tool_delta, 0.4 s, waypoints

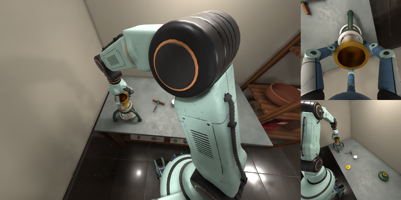R -169 491 355, 0 100 0, -87 0 -50, 67, tips 0 -42 146, 36 22 146, -35 22 146. Base. Camera 700, 0 82 57, 100 0 0

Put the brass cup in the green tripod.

R500499507500500500485t500509498i486494497m514492497 B500500500
